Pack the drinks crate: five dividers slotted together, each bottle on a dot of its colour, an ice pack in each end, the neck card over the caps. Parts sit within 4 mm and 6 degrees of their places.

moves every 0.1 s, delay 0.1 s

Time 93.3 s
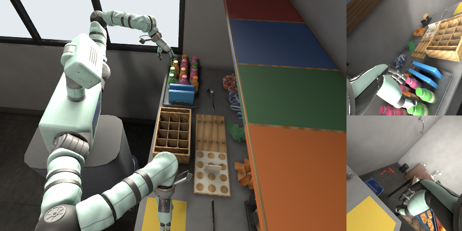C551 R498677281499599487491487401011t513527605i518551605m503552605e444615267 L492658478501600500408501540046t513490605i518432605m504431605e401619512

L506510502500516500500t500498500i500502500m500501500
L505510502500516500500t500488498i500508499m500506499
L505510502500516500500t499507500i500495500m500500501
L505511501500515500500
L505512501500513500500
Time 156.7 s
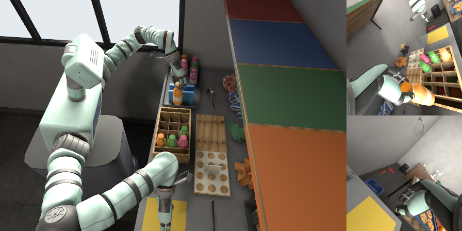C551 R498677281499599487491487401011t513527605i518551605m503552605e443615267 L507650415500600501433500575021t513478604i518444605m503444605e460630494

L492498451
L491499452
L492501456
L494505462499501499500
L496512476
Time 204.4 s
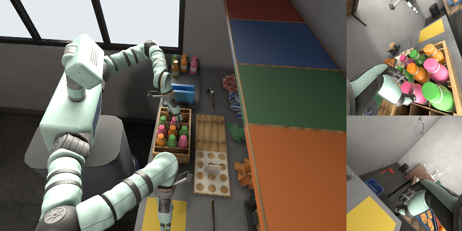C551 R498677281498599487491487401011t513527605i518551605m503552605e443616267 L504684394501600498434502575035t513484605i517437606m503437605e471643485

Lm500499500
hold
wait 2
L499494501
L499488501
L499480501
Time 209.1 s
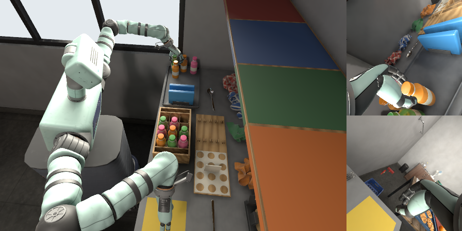C551 R498677282498599487491486401011t513527605i518551605m503552605e444616267 L506685512501600500405501531043t513488605i517433606m503433605e412632517

Li500505500
Lt500495500i500506500m500505500
Lt500495500i500506500m500505500
Lt500495500i500506500
Lt500495500i501506500m500505500
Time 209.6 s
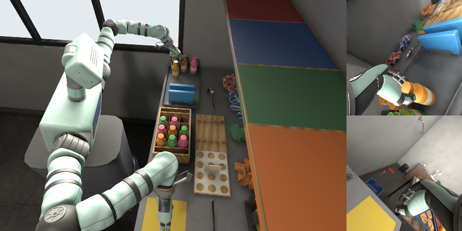C551 R498677282498599487491486401011t513527605i518551605m503552605e444616267 L506685512501600500405501531028t513481605i517441606m503441605e412632517

Lt500500499i500501499m500505500
Li500501499m500505500
Lt500491498i500506498m500501499
Lt501483496i500510498m500501499
Lt501482496i500510498
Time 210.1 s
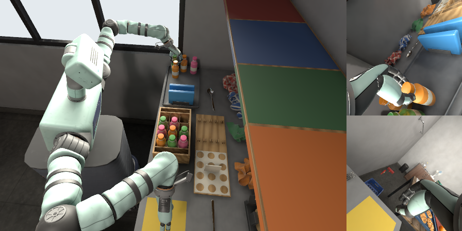C551 R498677282498599487491486401011t513527605i518551605m503552605e444616267 L506685512501600500405501531023t513480604i518444605m503445605e412632517

Lt501485497m501503499
L499497500t502486496i499511497m501504498
L499495500t502486496i499512497m501505498
L499488499t502485496m500505498
L498479499
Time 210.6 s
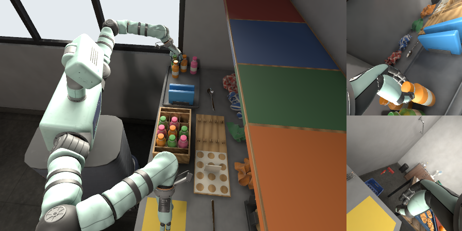C551 R498677282498599487491486401011t513527605i518551605m503552605e444616267 L506684513501600500405501531022t513479604i518444606m504444605e412631517

L498470499t502484495i499512496
L498463499t502483495i499513496
L499459499t502481494i499514495m500505498
L499458499t503480494
L499459497
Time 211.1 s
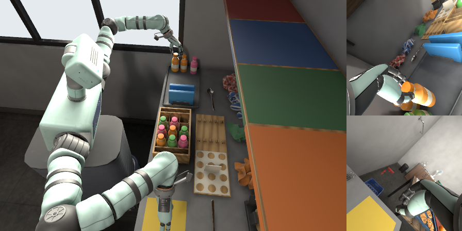C551 R498677282498599487491486401011t513527605i518551605m503552605e444616267 L506669513501600500405501530022t513478604i518444606m503444605e412630517

L500462495
L501469487500501500500e511497498
L501479474500503500500
L502486462500505500500
L503494454500506500500
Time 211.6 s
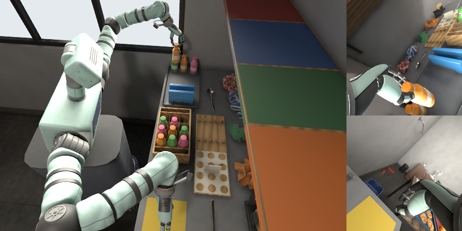C551 R498676282499599486491486401011t513527605i518551605m503552605e444615267 L507651506501600499405501533021t513478604i518444605m503444605e416628516

L504497451500506499500
L503498450499507500500
L502498450499507500500
L501499450500506500500
L501499451500506500500
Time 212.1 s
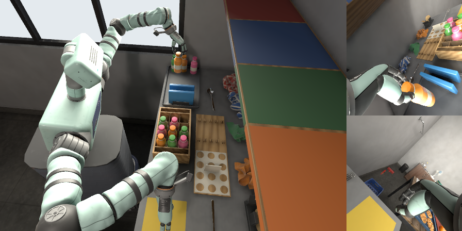C551 R498677282498599487491486401011t513527605i518551605m503552605e444615267 L509650480501600500410501544021t513478604i518445605m503444605e424629515

L503498451499507500500
L504497450499507499500e530500488
L504498451499506500500
L504498451500506500500
L504498452500507499500
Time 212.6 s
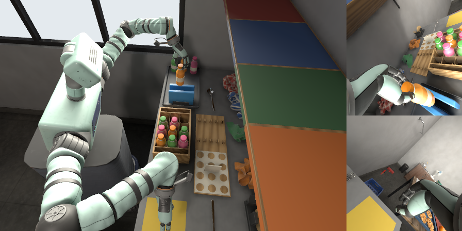C551 R498677281498599486491486401011t513527605i518551605m503552605e444615267 L512650452500600499416501554021t513478604i518445605m503444605e439630510

L503497451499507499500
L502498451499506500500
L502499451499506500500
L501498450499507499500
L501497450500507499500
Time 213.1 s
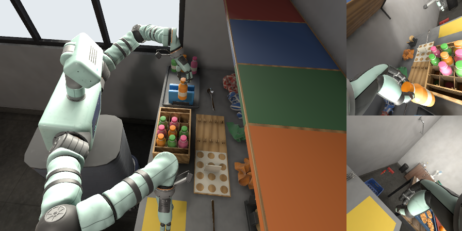C551 R498677281498599487491486401011t513527605i518551605m503552605e444615267 L515650422500600499424501565021t513478604i518445605m503444605e460629494

L502498451500506500500e525495466
L503499454499506500500
L503501459499505499500
L501506470499504499500
L499514483
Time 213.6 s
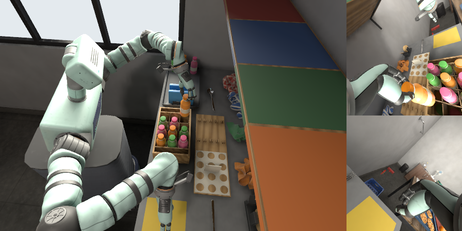C551 R498677281498599487491487401011t513527605i518551605m503552605e443616267 L517651398500600500431500573021t513478604i518445605m503444605e470627479

L499519493499501499500
L499520499
L498517502
L498511502500500500500
L498505501
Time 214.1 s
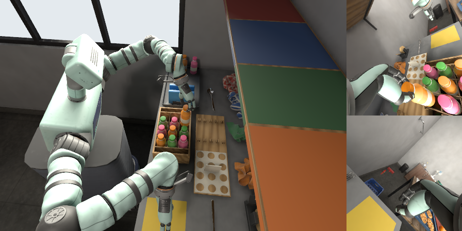C551 R498677281498599487491487401011t513527605i518551605m503552605e443616267 L517661393501600499433501574021t513478604i518445605m503444605e473633477

Lt503481494i499515495
L499499501
hold
hold
hold
hold
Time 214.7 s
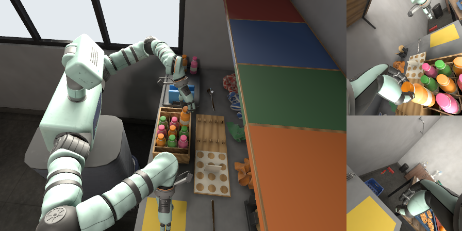C551 R498677281498599487491487401011t513527605i518551605m503552605e443616267 L517663393500600499433501575021t513478604i518445605m503444605e473634477

L498498502
hold
hold
hold
L499499502
L499500502
